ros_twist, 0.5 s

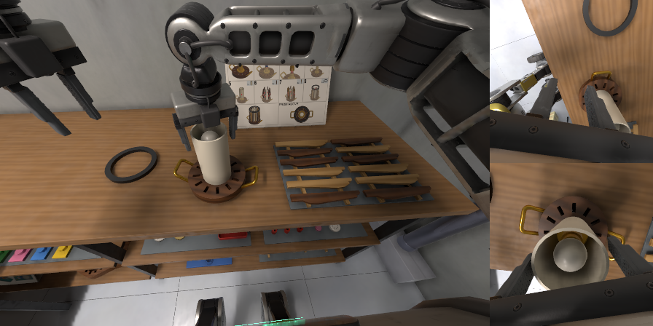R 438 48 169, 13 5 -99, 32 -95 0, 100. L 381 251 273, 0 0 -100, 86 -51 0, 40. Base. Head -5 48. Camera 119 -7 428, 67 -6 -74, -9 -100 0

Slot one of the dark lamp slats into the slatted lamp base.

right_twist: {linear: {x: -0.007, y: -0.002, z: 0.095}, angular: {x: 0.00, y: 0.00, z: -0.01}}
right_gripper: {position: 0.100}
left_twist: {linear: {x: 0.000, y: 0.000, z: 0.000}, angular: {x: 0.00, y: 0.00, z: 0.00}}
left_gripper: {position: 0.040}
cmd_vel: {linear: {x: 0.000, y: 0.000}, angular: {z: 0.000}}
head: {pan: 0.00, tilt: 0.00}
